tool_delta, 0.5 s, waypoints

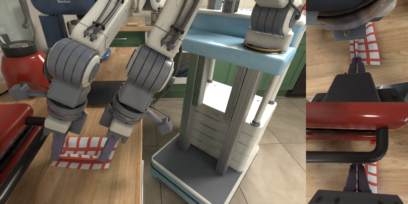R -225 338 291, -39 92 2, 4 -1 100, 3. L -111 339 286, -44 90 1, 4 0 100, 3. Camera 367, 0 55 83, 100 -1 0

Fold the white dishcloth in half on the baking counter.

R501495498500500500540 L501496498500500500540
